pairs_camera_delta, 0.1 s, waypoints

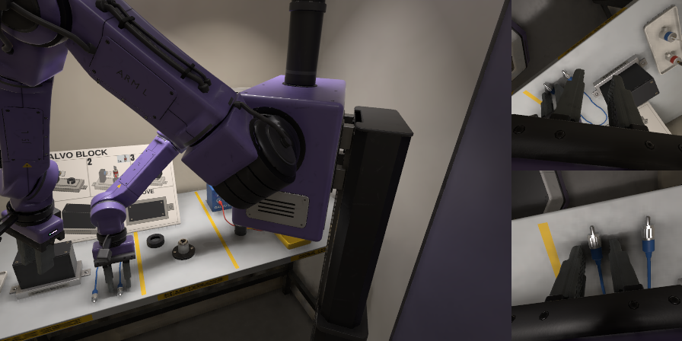R -364 302 782, 2 97 24, -91 12 -40, 31. L -449 187 603, -27 84 47, -91 -39 17, 32. Base. Camera 627, 5 -91 -41

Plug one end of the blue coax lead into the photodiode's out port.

R: position x=+0 y=+0 z=+0 grip=-31 | L: position x=+1 y=+0 z=+1 | base forward=+0 left=+0 turn_left=+0.0
